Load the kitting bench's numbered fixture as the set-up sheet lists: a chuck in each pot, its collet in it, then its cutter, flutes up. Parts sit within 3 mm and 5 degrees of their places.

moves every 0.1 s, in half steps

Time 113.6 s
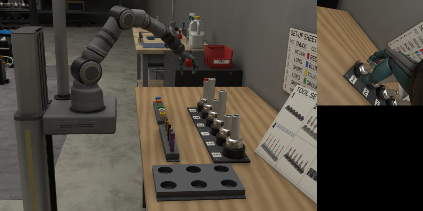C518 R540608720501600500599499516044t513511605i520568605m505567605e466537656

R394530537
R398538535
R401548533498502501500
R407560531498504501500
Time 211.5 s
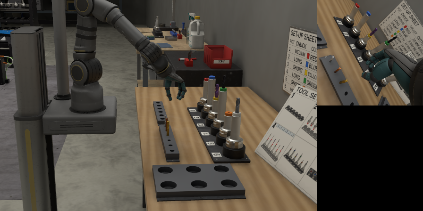C518 R520612616502600500590498544024t513521604i520558605m506558606e438523629

R464598487500488504500
R482580493499490503500
R492556497
R497530499500496500500
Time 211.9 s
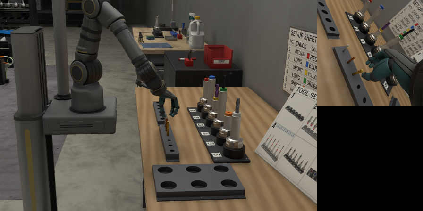C518 R515628614500600500587499550024t513521604i520558605m506558606e446524623

hold
hold
hold
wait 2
R504498500
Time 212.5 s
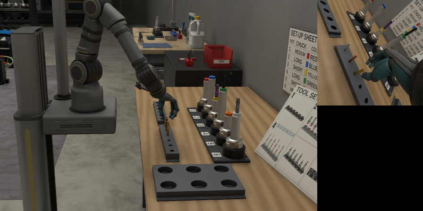C518 R515629614501600500586499551024t513521604i520558605m506558606e447525623

hold
hold
R500500500
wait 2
R502516499
